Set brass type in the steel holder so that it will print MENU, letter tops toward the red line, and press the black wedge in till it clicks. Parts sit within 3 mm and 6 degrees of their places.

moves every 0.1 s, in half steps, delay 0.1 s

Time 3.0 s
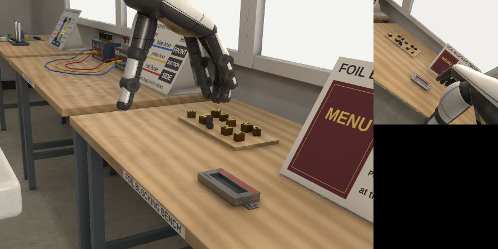C517 R492545426500600500586500551136t521485675i530648677m506649678r482650673l460647646e377461453

hold
R500506500
R500520500e500518500
R498534500e498536500
R498540502e498544500
R500536500e498542500
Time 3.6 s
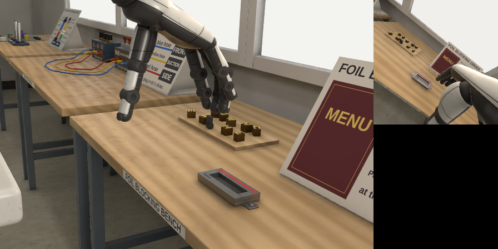C517 R492552426500600500586500551136t521485675i530648677m506649678r482650673l460647646e377468453

R500524500e498530500
hold
hold
hold
hold
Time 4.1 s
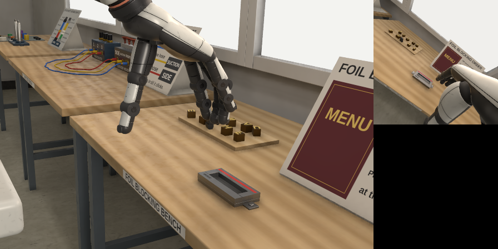C517 R492555426500600500586500551136t521485675i530648677m506649678r482650673l460647646e377471453

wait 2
Ri498500500m500482499r500493501l500499500
Ri495500500m500444486r500461498l502479508
Ri493500499m502420452r502416467l507436502
Ri494500499m503435432r503418431l510412468
Rm503469444r502453431l507433435
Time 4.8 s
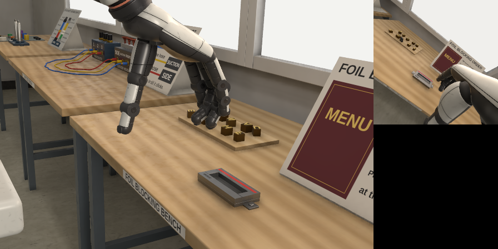C517 R492555426500600500586500551107t521485675i524648677m507578648r483584658l464602654e377471453

Rr501488458l503473440
Rr501499489l500499468
Rm500500498r501500497l501500494
R500500502t500502501i499491502r501501494l501500496
R502502514500498500500t500507501i499485502
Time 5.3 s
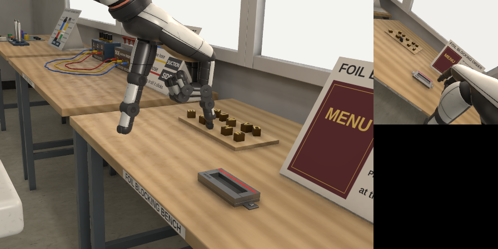C517 R492555426500600500586500551099t521484675i522648676m509562606r486557599l469554588e377471453

R504504530500496500500t500512502i500482502
R511506557500492500500t500514501i500487500
R516508582500490500500i500488500
R521512602502488500500i500489500
R523514612502486498500t500503498i500487500
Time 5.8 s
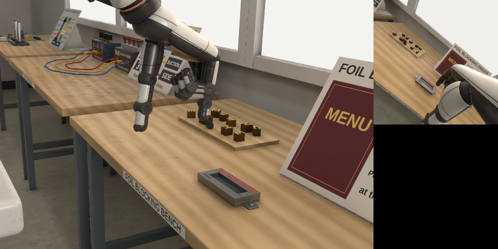C517 R495556438500600500583501556072t522500678i521626678m509562605r486557594l470555584e377471453

R524516618502486498500t500508499i500488495
R522514618504486497500t500511500i500488488
R524516618504484497500t500512500i502488480
R523518616504484497500t500512500i502489484
R524520618504486497500t500511496i502490490
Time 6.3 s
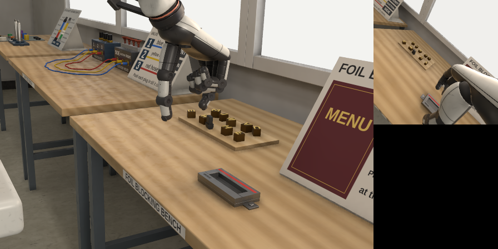C517 R502561472500600500573501568048t522513677i523603662m509562605r486557594l470555584e383471452

R524522618504486497500t500510492i501497498
R523522614504486497500t500511484i500497499
R523522616506486497500t501511481i500497500
R523522614505486495500t502511486
R523524614505486495500t502509493
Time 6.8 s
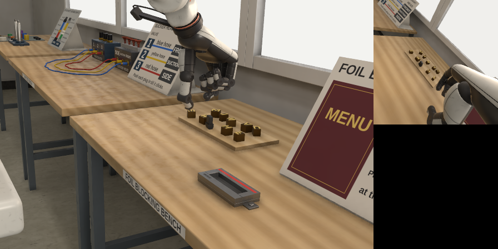C517 R509568504500600500564500577025t523532658i524595656m509562605r486557594l470555584e397473456

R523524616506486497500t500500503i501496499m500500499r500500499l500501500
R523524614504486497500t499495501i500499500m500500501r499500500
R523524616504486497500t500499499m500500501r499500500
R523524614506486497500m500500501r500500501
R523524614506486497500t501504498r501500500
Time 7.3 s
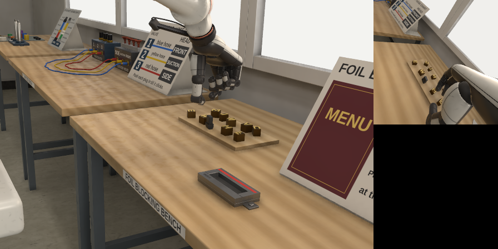C517 R516575536500600501552499585022t523534656i524593657m509562606r485557594l469556584e414480468

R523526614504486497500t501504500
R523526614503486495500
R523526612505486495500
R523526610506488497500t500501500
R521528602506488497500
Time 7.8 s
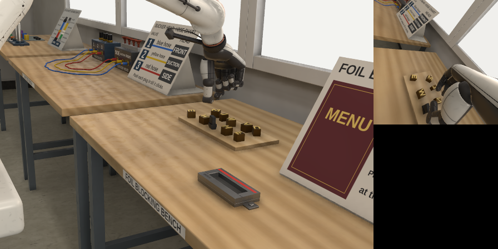C517 R523582567501600502540498592017t524539655i524594657m509562606r486557594l469556584e430495484

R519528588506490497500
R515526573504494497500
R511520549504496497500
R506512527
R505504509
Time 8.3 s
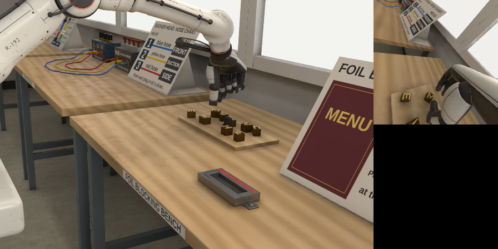C517 R527589587501600503533497594017t524539655i524594657m509562606r486557594l469556584e437508494

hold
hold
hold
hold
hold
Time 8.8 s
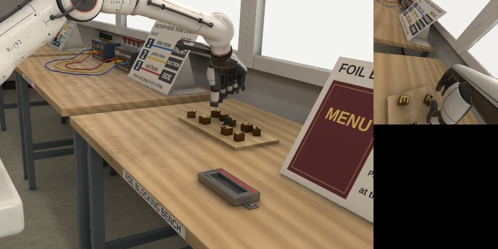C517 R527590588502600504533496594017t524539655i524594657m509562606r486557594l469556584e437508494

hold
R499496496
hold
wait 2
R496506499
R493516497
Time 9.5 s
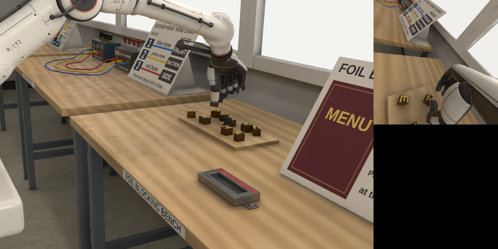C517 R527590588502600504533496594017t524539655i524594657m509562606r486557594l469556584e437508494

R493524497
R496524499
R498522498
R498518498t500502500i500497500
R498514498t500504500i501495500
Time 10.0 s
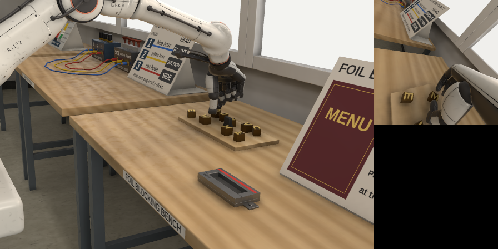C517 R527597588502600504533496594017t524539655i524593657m509562606r486557594l469556584e438509494

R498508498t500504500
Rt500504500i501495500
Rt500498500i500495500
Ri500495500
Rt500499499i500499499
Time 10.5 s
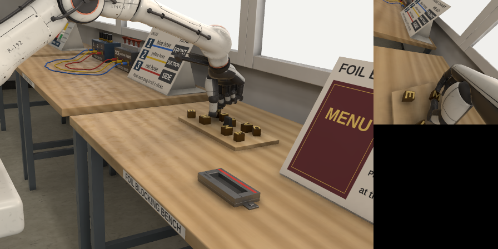C517 R526598588502600504533496594011t524541655i525586657m509562606r486557594l469556584e438509494

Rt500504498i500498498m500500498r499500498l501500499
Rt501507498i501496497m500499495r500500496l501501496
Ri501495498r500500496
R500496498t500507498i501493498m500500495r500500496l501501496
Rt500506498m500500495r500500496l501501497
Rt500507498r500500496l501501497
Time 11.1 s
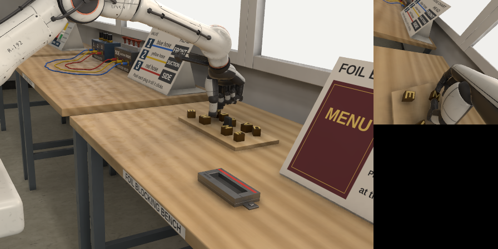C517 R526598588502600504533496594008t524543654i525585656m509561600r486557589l470557580e438509494

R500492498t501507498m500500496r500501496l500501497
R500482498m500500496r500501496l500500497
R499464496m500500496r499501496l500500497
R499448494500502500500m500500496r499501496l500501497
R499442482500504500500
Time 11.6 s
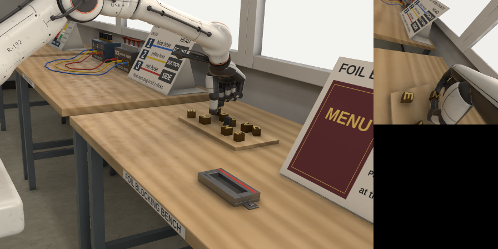C517 R527593588502600504533495594008t524544655i525585657m509561593r486558583l470558575e437507493

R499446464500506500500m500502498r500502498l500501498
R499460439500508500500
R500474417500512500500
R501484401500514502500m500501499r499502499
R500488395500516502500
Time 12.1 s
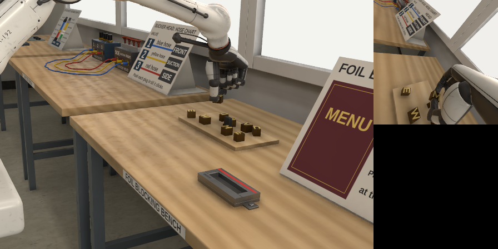C517 R527582573503600505542495591009t524544655i525585657m509563590r486560580l469559573e430494483

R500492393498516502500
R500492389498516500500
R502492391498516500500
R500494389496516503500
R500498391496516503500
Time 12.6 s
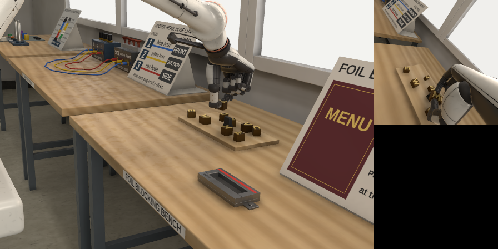C517 R527581546504600505554494584009t524544655i525585657m509564589r485561580l469559572e422485472

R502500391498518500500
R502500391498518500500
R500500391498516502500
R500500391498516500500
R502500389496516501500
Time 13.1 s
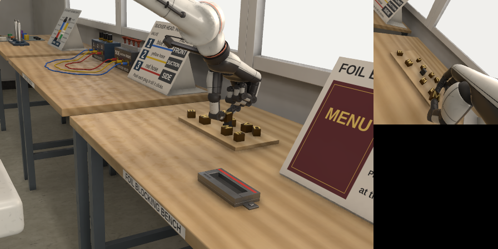C517 R527581513504600505568494573009t524544655i525585657m509564589r485561580l469559572e413478460

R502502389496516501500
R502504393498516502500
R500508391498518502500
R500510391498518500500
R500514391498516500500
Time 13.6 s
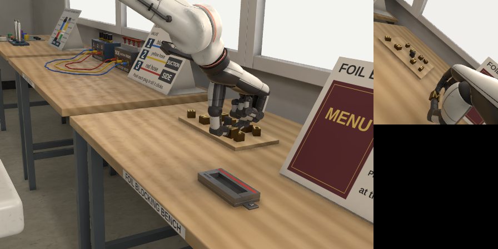C517 R527582486504600504578494562009t524544655i525585657m509564589r485561580l469559572e409477454

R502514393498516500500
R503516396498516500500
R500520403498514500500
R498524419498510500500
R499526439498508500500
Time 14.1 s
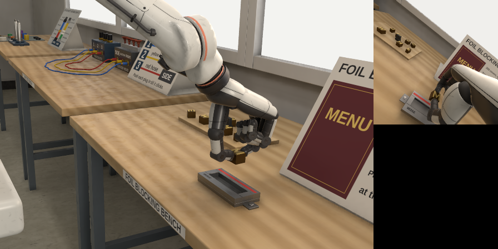C517 R527588456505600504587494549009t524544655i525585657m509564589r485561580l469559572e409477447

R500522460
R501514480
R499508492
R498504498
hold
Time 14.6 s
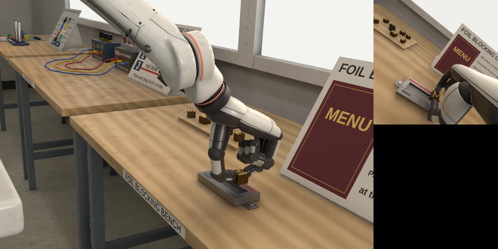C517 R528593448505600503588494547009t524544655i525585657m509564589r485561580l469559572e411478445

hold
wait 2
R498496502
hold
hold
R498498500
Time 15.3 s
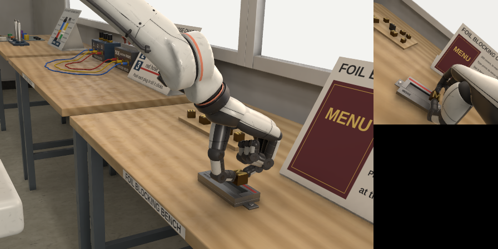C517 R528593448505600503588494547009t524544655i525585657m509564589r485561580l469559572e411478445

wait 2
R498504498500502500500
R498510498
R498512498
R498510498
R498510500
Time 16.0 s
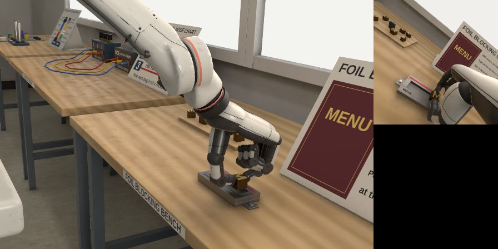C517 R527595448505600503589495546009t524544655i525585657m509564589r485561580l469559572e412478445

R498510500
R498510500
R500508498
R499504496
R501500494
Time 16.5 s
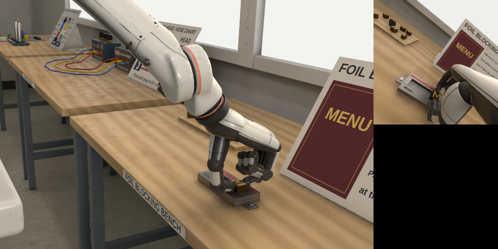C517 R528598448505600503589495546009t524544654i525585657m509564589r485561580l469559572e414479444

hold
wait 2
Rt500503499i500497499
R498496500t500501500i500499500
Rt500499500i500501500
R498494500t500498500i500502500
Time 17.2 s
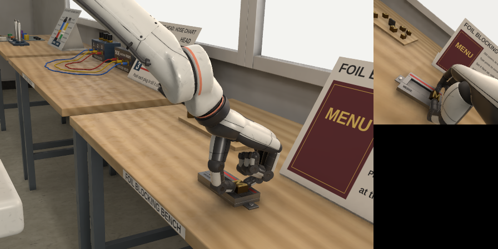C517 R528598447505600503589495546010t524543655i525586657m509564589r485561580l469559572e414479444

R500486500t500498499i500502499
R498474502t500497500i500503500
R496460513t500493500i499509499m500499506r500497504l501498503
R493452531500502500500t500495500i499508500m500498510r501496505l501496505
R489454560500504500500t500497500m500497511r500497509l501497508
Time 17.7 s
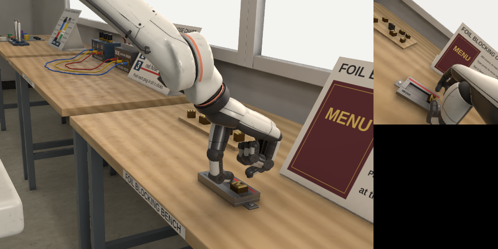C517 R527590450505600503589494545021t524537654i524595656m509562595r486558583l469557575e409477446

R483462588500506500500m500500509r500499507l500499504
R478472608498506500500m500501506r500500506l501500503
R478476621498506500500m500501504l501500502
R476482625500506500500t500501500r500500503l501500505
R476484625502508500500r500500503l500500503
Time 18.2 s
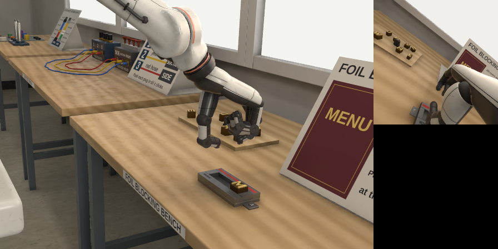C517 R522583479505600501592495540021t524536655i524596657m509562605r486557592l470555582e400474454

R477490619502508502500l500500503
R479492614502506500500
R480496612502506500500
R480498610502508500500
R479498614502508500500
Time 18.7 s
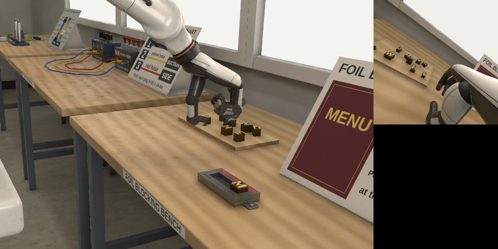C517 R517582511505600501594495533021t524537655i524596657m509562605r486557594l470555585e399474460

R477498619502506500500i500499500
R476500623502508500500t500501500
R476500625502508500500t500504499i501496499m500500498r500500498l501500498
R478504623502508500500t500501500i500499500m500500501r499500500l501500500
R478508623502508500500t500503499i501497499m500500498r500500498l501500498
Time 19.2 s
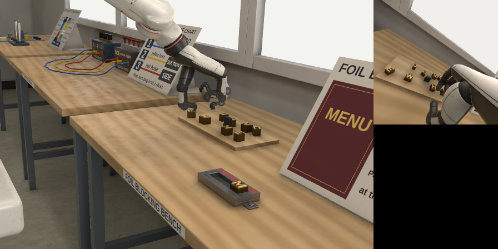C517 R512582545505600501597495526017t524539654i525594656m509562604r486557593l470555584e404477472

R476510623502506500500t500499500i500499500m500500501r500500501l500500501
R478512621500506500500t500502499i500497499m500500499r500500499l500500499
R480516608502506500500t499499501i499501501m500500502r500500501l500500501
R482520594502504500500t500500501
R487518565t500499501
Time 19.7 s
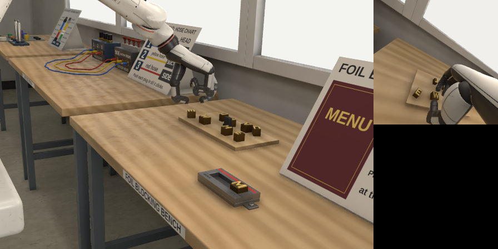C517 R507586574504600500598496520016t524540654i524593656m509562605r486557593l470555584e410485487

R493514537502500498500
R496506515
hold
hold
R500498498
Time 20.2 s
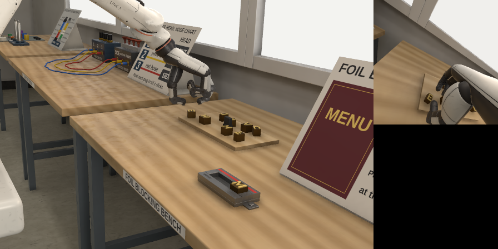C517 R505589582505600500598495520017t524539655i524594657m509562606r486557593l470555584e411489494

hold
R500504500500504500500
R502512502500510500500
R503522506502510500500
R501526504502508500500
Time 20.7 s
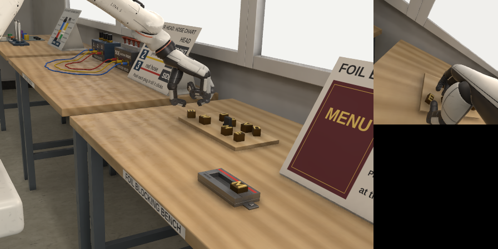C517 R506591583505600501599495515017t524539655i524594657m509562606r486557593l470555584e412490495

R500526500500506500500
R500522498t500501500i500499500
R500516498t500506500i501495500
R500508498
R499504496t500504500i501494500
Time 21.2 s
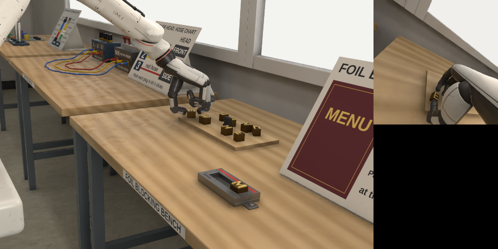C517 R506597583505600500599495512013t524542655i525592657m509562606r486557593l470555584e414493499

Rt500497500i500494500
Ri500498500
Rt500500499i500498498m500500499
Rt501504498i501497497m500500496r500500496l501501497
Rt501506498i501495497m500499495l501501496
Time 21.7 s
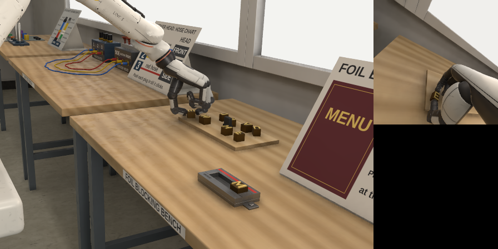C517 R506598583505600500599495512010t524542654i525587656m509562604r486557593l470556584e414493499

Rm500500495r500500496
Rt501506498i501494498m500500495r500500496l501501496
Rm500500495r500500496
Rt500506498m500500496r500501496l501501497
Ri501494498m500500496r500501496l500501497
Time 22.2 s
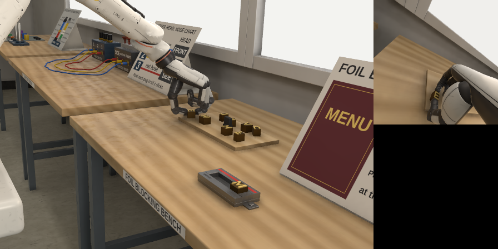C517 R506598583505600500599495512008t525544654i526586656m509561597r486557587l470557578e414493499

R499496496m500500496r500501496l500501497
hold
Rt501506498m500501496r499501497l500501497
hold
R500496498
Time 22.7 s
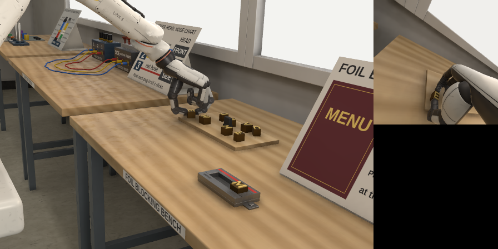C517 R506598583505600500599495512009t524544654i526585656m509562590r486559581l469559573e414493498

R500494498m500502499r500502498
R500486498
R499472496
R501454494500502500500
R502442486500508500500
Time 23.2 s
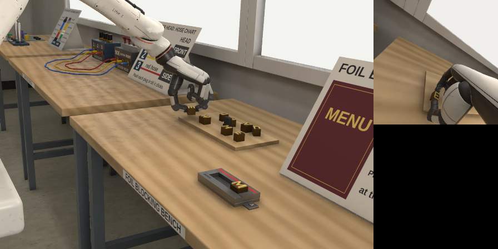C517 R506592583505600500599495511010t525544654i526585656m509564589r486560580l469559573e413491497

R503444467500520502500
R508454444502534502500
R512470419502550502500
R513482401501562504500
R514488393499566504500
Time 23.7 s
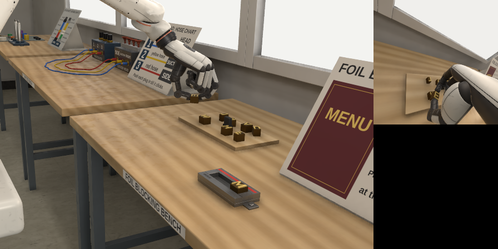C517 R508582569504600502598496480010t525544654i526585656m509564589r486560580l469559573e411488493

R516490388498568502500
R514492389496570503500
R516496388497570505500
R516498388497570505500
R515500386497570505500
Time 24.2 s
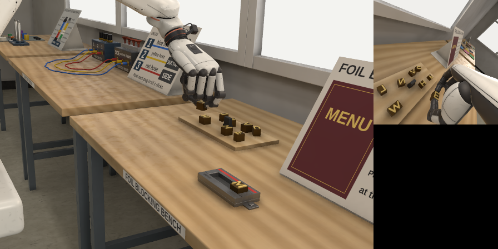C517 R512580536502600501561500421010t525544654i526585656m509564589r486560580l469559573e416488489

R514502389496570503500
R516504388494570503500
R516502390495570505500
R516504388497570505500
R516504388496570503500
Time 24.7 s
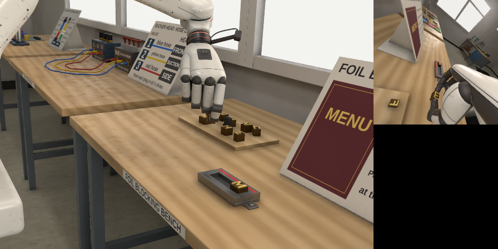C517 R516581507500600500500500400010t525544654i526585656m509564589r486560580l469559573e427493484

R515506386494570503500
R516512388495568505500
R514516391496568503500
R514518391496568503500
R514518391494568503500
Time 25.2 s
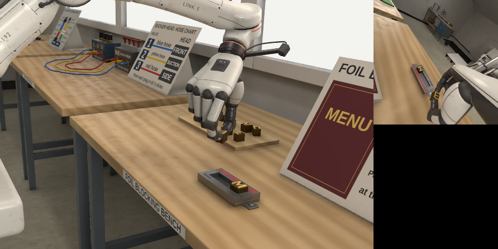C517 R520584477497600499439497421010t525544654i526585656m509564589r486560580l469559573e442502474

R513520397494562503500
R511524409496552501500
R508526430498536500500
R505526451498520500500
R502518473498508500500
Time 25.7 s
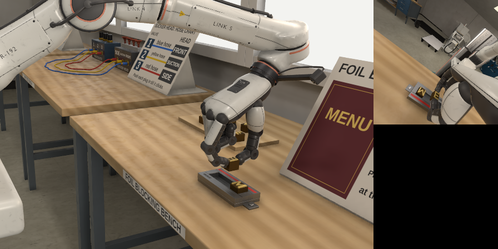C517 R523590456495600498412495452010t525544654i526585656m509564589r486560580l469559573e451510464

R500510488
hold
R498500498
hold
hold
hold
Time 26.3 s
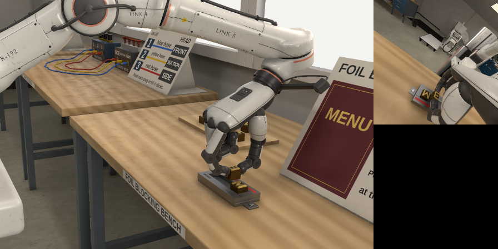C517 R523592454495600497411494454010t525544654i526585656m509564589r486560580l469559573e453512462

hold
R496498501
hold
R496498501
hold
R498498500
hold
R498502500
R498506500
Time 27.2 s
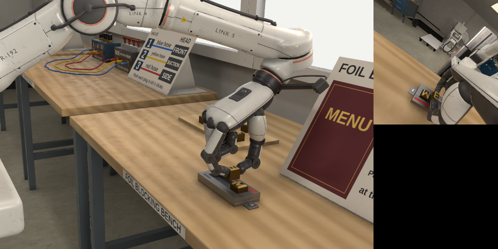C517 R523593454495600497411494454010t525544654i526585656m509564589r486560580l469559573e453512462

R498510500
R498512500
R498512498
R498510498
R498508500
